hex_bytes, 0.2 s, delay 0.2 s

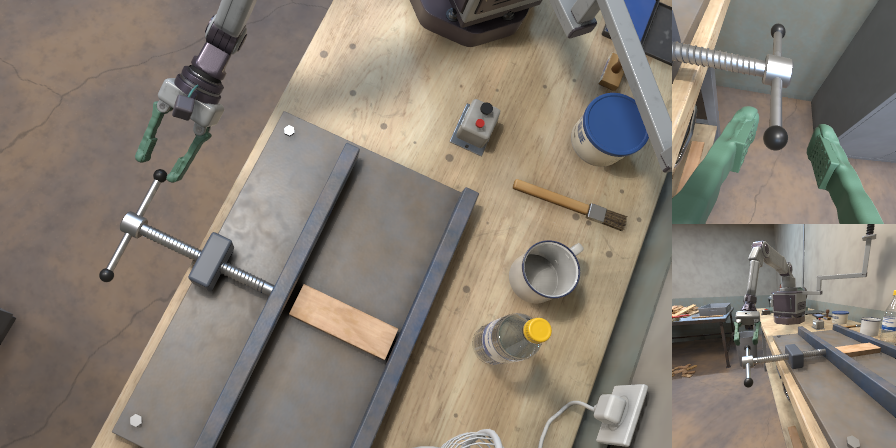R -205 974 354, -47 53 -71, -85 -4 53, 41. Camera 1949, 6 96 26, 100 -6 0

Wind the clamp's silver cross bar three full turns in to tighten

7E77F982C8008137F9E30
